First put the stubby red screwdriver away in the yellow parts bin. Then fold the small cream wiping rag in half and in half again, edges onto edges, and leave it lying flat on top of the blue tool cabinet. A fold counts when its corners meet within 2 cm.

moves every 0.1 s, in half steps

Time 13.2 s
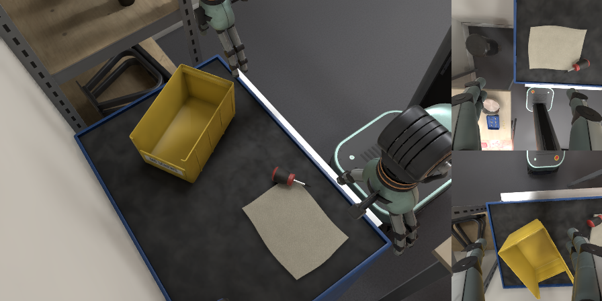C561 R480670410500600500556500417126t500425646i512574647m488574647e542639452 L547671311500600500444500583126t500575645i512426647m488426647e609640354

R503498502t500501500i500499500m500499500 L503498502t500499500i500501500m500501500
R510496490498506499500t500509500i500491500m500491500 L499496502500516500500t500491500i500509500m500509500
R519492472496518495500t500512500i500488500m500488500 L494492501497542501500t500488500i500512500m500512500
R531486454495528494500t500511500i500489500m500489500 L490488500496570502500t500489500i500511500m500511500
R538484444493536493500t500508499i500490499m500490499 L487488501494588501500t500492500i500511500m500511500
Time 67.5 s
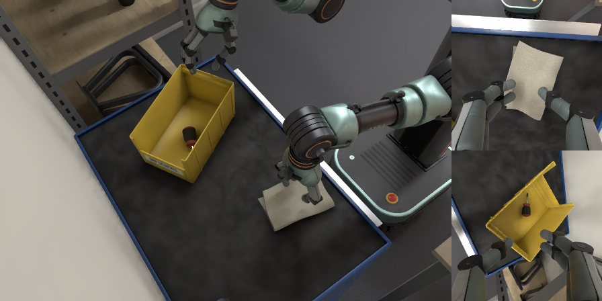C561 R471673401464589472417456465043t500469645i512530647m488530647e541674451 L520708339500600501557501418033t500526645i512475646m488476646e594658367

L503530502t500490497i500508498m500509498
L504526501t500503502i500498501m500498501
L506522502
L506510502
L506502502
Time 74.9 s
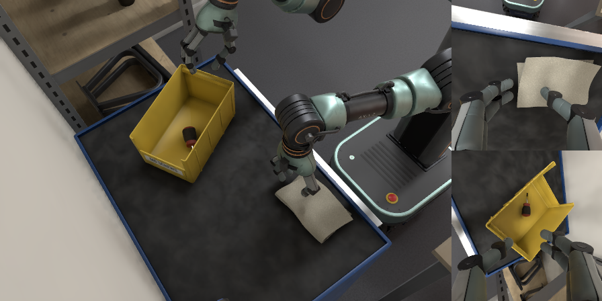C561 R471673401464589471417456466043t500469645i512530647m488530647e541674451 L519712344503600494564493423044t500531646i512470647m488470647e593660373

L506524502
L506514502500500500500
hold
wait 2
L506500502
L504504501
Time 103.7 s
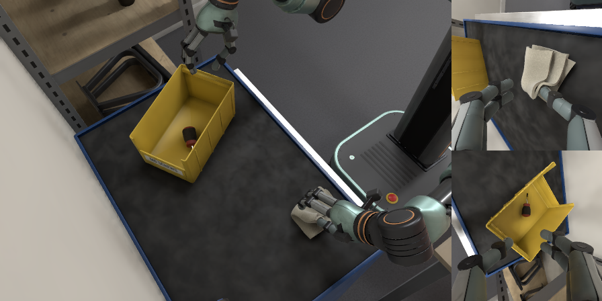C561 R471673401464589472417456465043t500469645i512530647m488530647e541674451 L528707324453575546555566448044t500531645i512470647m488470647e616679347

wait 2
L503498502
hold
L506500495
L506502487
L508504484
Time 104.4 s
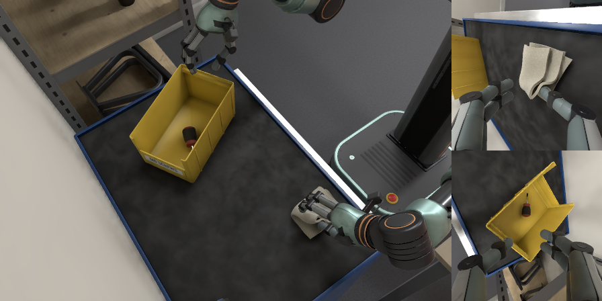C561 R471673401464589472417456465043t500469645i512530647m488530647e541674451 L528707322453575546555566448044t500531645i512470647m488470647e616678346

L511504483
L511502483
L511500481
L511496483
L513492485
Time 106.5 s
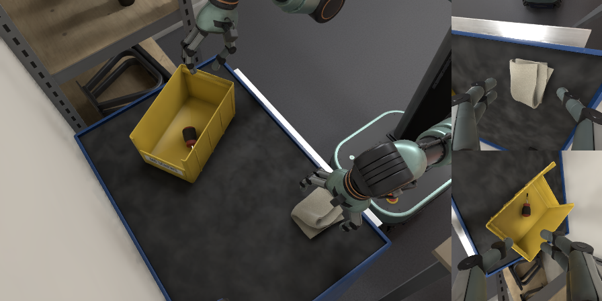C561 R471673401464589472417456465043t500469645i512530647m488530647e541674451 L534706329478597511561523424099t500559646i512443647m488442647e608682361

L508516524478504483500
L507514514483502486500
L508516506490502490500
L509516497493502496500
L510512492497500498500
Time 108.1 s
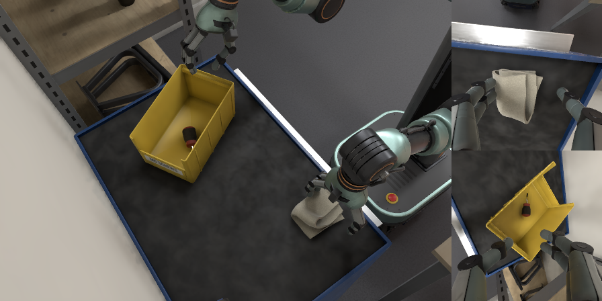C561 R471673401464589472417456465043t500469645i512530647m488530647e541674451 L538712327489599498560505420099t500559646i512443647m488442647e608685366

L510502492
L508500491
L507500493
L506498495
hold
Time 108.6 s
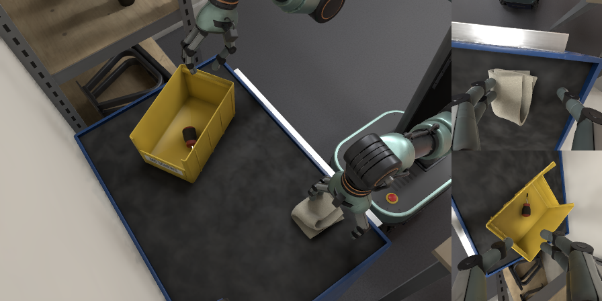C561 R471673401464589472417456465043t500469645i512530647m488530647e541674451 L540712325489599498560505420099t500559646i512443647m488442647e609685365

hold
hold
L504500498
L506500495
L508500491
L510498490
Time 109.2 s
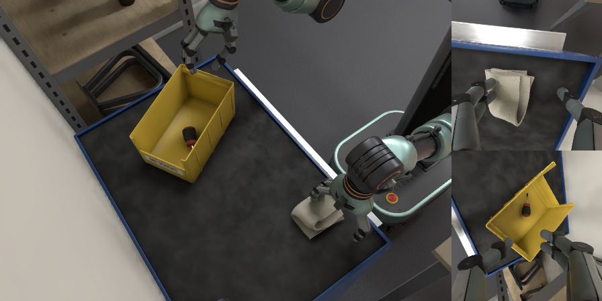C561 R471673401464589471417456465043t500469645i512530647m488530647e541674451 L541713324489599498560505420099t500559646i512443647m488442647e609686364

L508498491
L507498493
hold
hold
hold
L503488502500502500500t500497500
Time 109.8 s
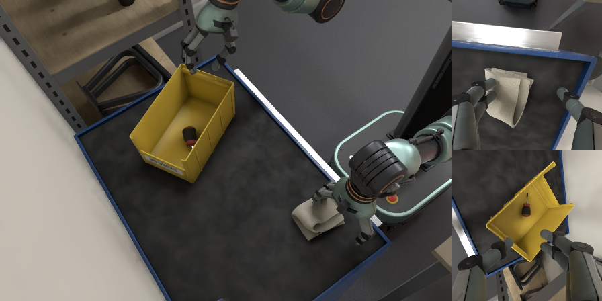C561 R471673401464589472417456465043t500469645i512530647m488530647e541674451 L541713322489599498560505420099t500559646i512443647m488442647e610686363

L503478502500504500500t500489501i500507501m500506501
L500472500502506501500t500497500i500502500m500502500
L499476502502510501500t500493500i500506500m500506500
L492484502504516501500t500481499i500514500m500515500
L485492504506524502500t500499500i500502500m500502500
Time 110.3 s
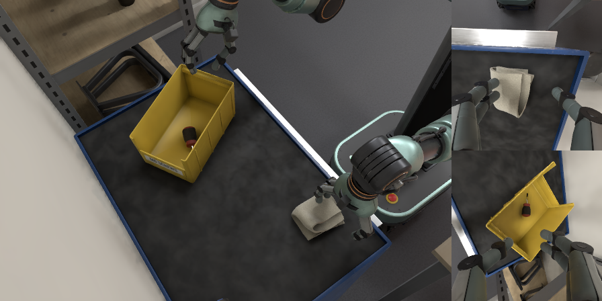C561 R471673401464589472417456465043t500469645i512530647m488530647e541674451 L540708323489599500554506416080t500547646i512450647m488450647e608683361

L481494504508530503500t500508499i500496499m500496499
L479498505509532504500i500492499
L479500505509532504500
L482504505509532504500m500498500
L486506503508528503500t500501500
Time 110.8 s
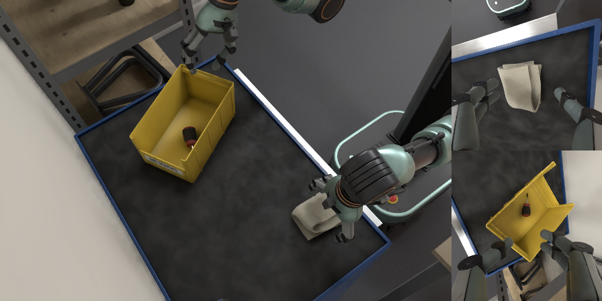C561 R471673401464589472417456465043t500469645i512530647m488530647e541674451 L535708324488599512528515405091t500554645i512447646m488446646e606675357

L491506503506522502500
L498502503503512502500
L501500503
hold
hold
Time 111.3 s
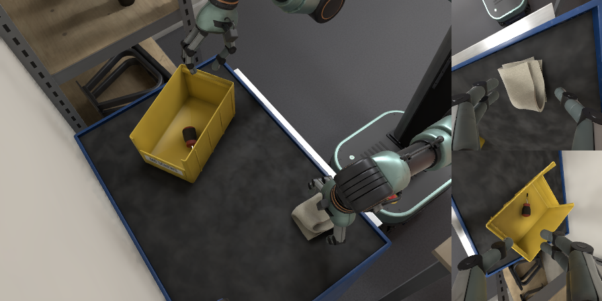C561 R471673401464589472417456465043t500469645i512530647m488530647e541674451 L533709324489598516518518403092t500555645i512446646m488446647e605673356

L498504506497502498500
L493510510496504495500
L492514512495504494500
L493512510496504495500
L497510508497502498500
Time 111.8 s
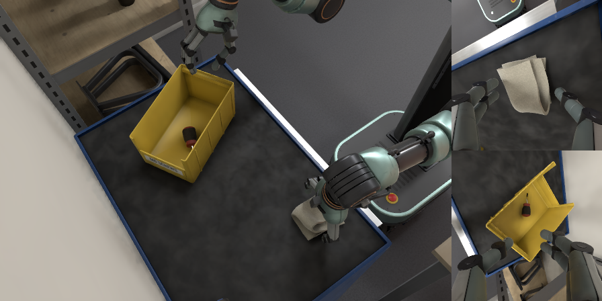C561 R471673401464589472417456466043t500469645i512530647m488530647e541674451 L531712326493599513516514402092t500555645i512446646m488446647e603670358

L501508506
L501510506
L501508506
L502504504
hold
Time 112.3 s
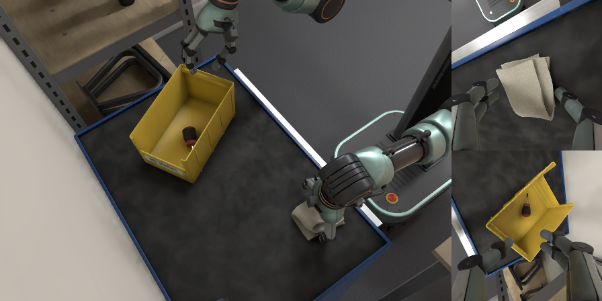C561 R471673401464589472417456465043t500469645i512530647m488530647e541674451 L530715327493599512515513402092t500555645i512446646m488446647e603671359

hold
hold
hold
L504498501
hold
L504498501
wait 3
L506498495504500501500t500494500i500506500m500508500
L507498490506500502500m500510500
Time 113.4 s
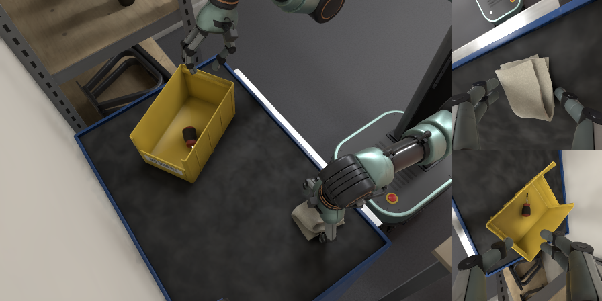C561 R471673401464589471417456465043t500469645i512530647m488530647e541674451 L531715326493599514515515402090t500554645i512447646m488447647e603671358

L507498490506500502500m500505500
Li500506500m500504500
hold
Lt500498500
Lt500497500
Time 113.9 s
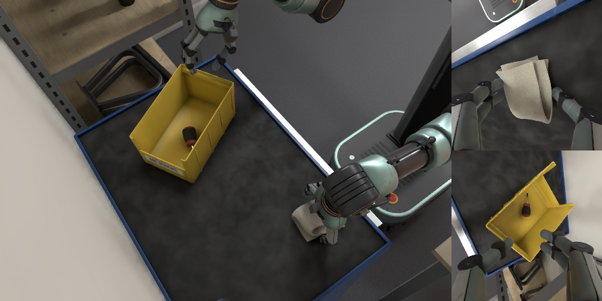C561 R471673401464589472417456465043t500469645i512530647m488530647e541674451 L531715325492598516515517403077t500549645i512455646m488455647e603669356

Lt500496500m500501500
Lt500489500i500510500m500509500
Lt500478498i500519498m500519498
Lt500474496i500523497m500522497
Lt500483497
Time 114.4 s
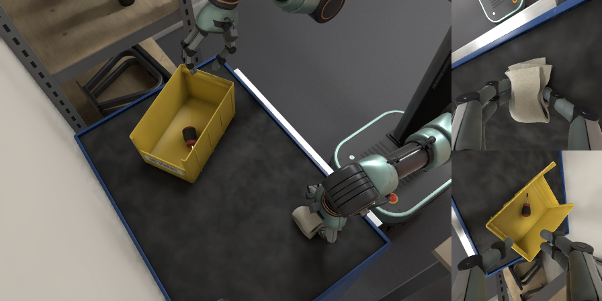C561 R471673401464589472417456465043t500469645i512530647m488530647e541674451 L531715325492598516515517403040t500528644i512471645m488471645e603669356

Lt500493499i500510499m500510499
Lt500499501i500505501m500505501
Lt500501501
Lt500501501i500501501m500501501
Lt500501501i500501501
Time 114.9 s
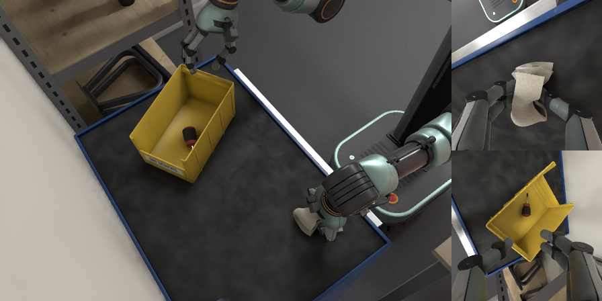C561 R471673401464589472417456465043t500469645i512530647m488530647e541674451 L531715325492598516515517403027t500523644i512480645m488480645e603669356

Lt500504502i500497502m500496502
L503498502t500518503i500482503m500481503
L503496502t500531501i500467501m500467501
Lt500531500i500466499m500467499
L504494501
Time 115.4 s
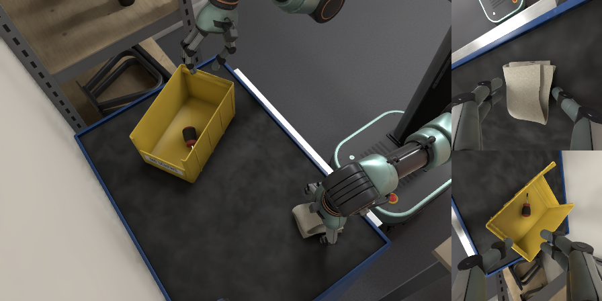C561 R471673401464589472417456465043t500469645i512530647m488530647e541674451 L531715325492598516515517403090t500555646i512448648m488448648e603669356

L504492501
L504492501
hold
L503496502
hold
hold
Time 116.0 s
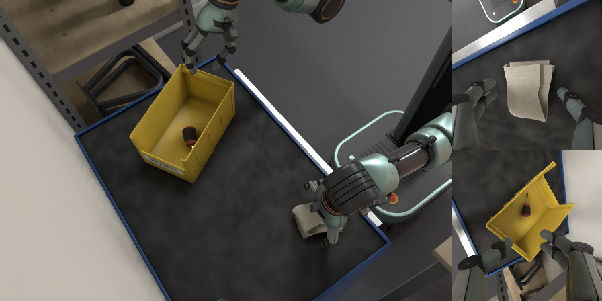C561 R471673401464589472417456465043t500469645i512530647m488530647e541674451 L531714325492598516515517403101t500560646i512441646m488441646e603669356

L503498502497500501500
L511500505493494500500
L522504507487488501500
L525504510484484502500
L524506511484484502500
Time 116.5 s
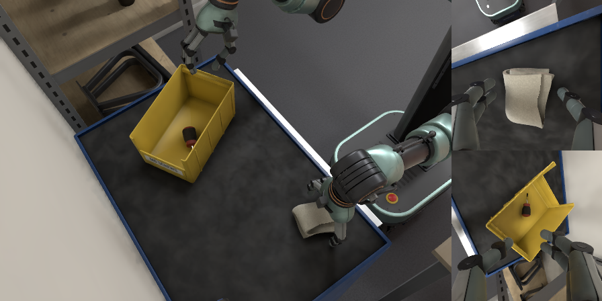C561 R471673401464589472417456465043t500469645i512530647m488530647e541674451 L535714326490599506524508403101t500560646i512441646m488441646e606678360

L517504511487490501500
L510506510493494500500
L507506507494494501500
L507506507
L505502506497498501500
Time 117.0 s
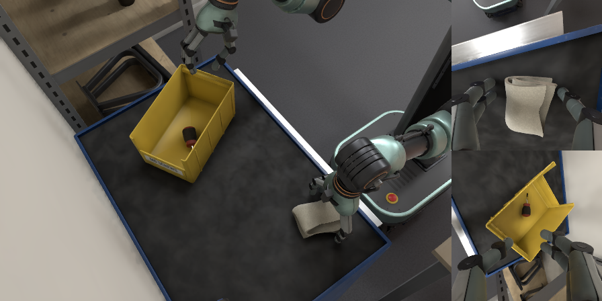C561 R471673401464589472417456465043t500469645i512530647m488530647e541674451 L537717327489599500529503404101t500560646i512441646m488441646e608685366

hold
hold
hold
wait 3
L500498500
hold
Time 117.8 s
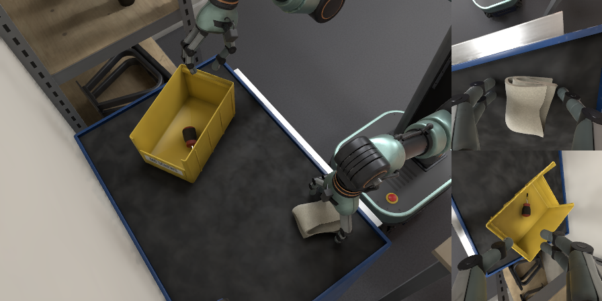C561 R471673401464589471417456465043t500469645i512530647m488530647e541674451 L536717327490599499529502404101t500560646i512441646m488441646e608685366

hold
hold
Li500518501m500518501
Li500521501m500521501
Li500519500m500519500
Li500510499
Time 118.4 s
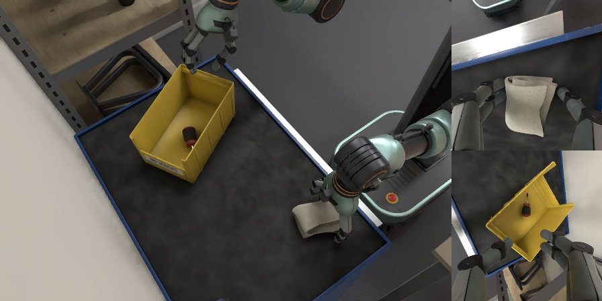C561 R471673401464589472417456465043t500469645i512530647m488530647e541674451 L536717327490599499529502404083t500560646i512459647m488460647e608685366

Li500506499
Li500503500
Li500501500
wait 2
L504494501504500501500
L504492501508500503500
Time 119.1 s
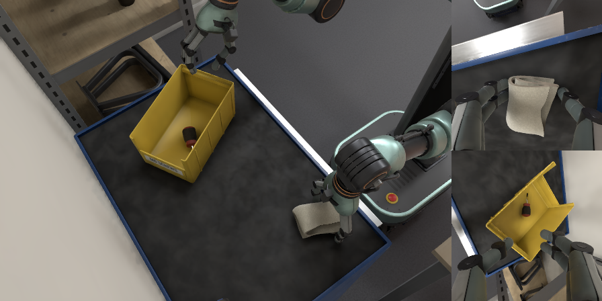C561 R471673401464589471417456465043t500469645i512530647m488530647e541674451 L537716327489599501529504404079t500560646i512464647m488463647e608685366

L504490498509502504500
L504492498512502503500
L503492499512502503500
L504492501511500502500
L503494502506500502500
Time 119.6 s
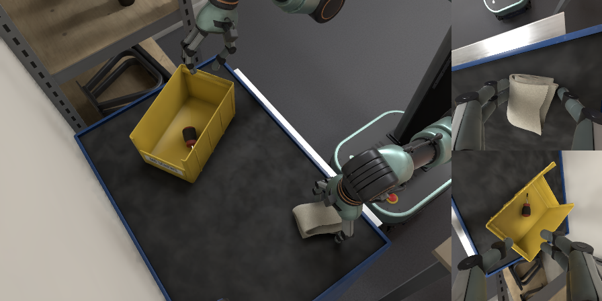C561 R471673401464589472417456465043t500469645i512530647m488530647e541674451 L537714327487599510528514405079t500560646i512464647m488463647e609683361

hold
L502498501
hold
Li500509500m500509500
Lm500511500
Li500508500m500509500
hold
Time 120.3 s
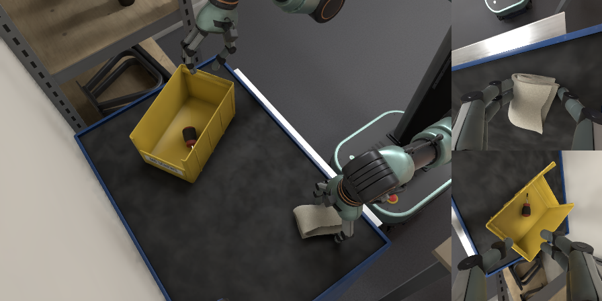C561 R471673401464589472417456465043t500469645i512530647m488530647e541674451 L537714327487598511528514405071t500560646i512472647m488472647e609683361

hold
hold
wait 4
L504494501506500502500
L504492498511502505500
L505490496515502506500
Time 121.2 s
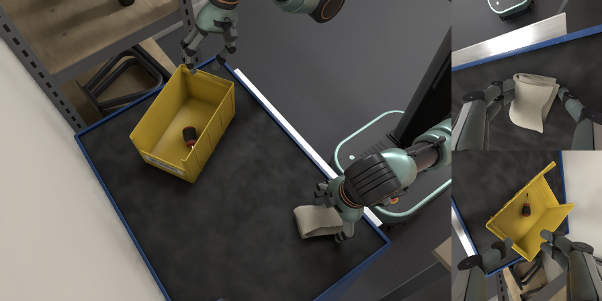C561 R471673401464589471417456465043t500469645i512530647m488530647e541674451 L537714327485598515527518406070t500560646i512474647m488474647e609682359

L505490496515502506500
L505488496514502505500
L504490498514502505500
L504490498515502506500
L504492498514500505500
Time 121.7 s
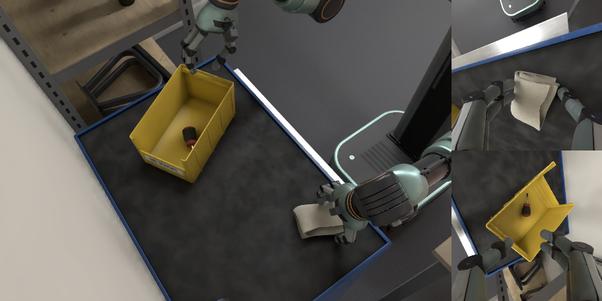C561 R471673401464589471417456465043t500469645i512530647m488530647e541674451 L537712326481594528525532409069t500560646i512474647m488474647e611680354

L503498502500500500500
L502500504494500498500
hold
hold
hold
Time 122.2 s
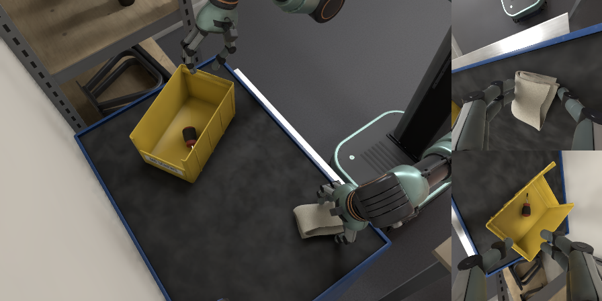C561 R471673401464589471417456466043t500469645i512530647m488530647e541674451 L537712326482594528525532408069t500560646i512474647m488474647e611680354

L504494493t500494500i500492500m500492500
L506490487t500490500i500478500m500478500
L507484483502498501500t500499500i500470500m500470500
L506482485503496499500t500509500i500471500m500471500
L504472481507494497500m500482499
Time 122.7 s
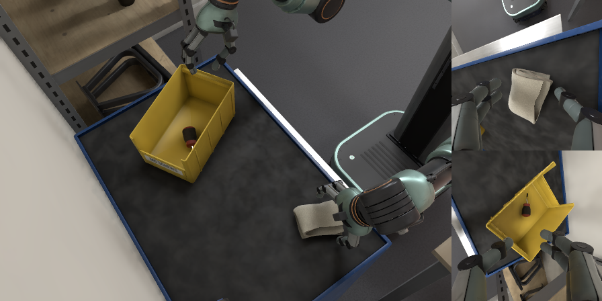C561 R471673401464589472417456465043t500469645i512530647m488530647e541674451 L538709323481594529526533409095t500557646i512446648m488446648e611677351

L502464475511492495500i500491499m500491499
L501456470512490496500
L502452465513488495500
L501454470512490496500
L503464478509492497500
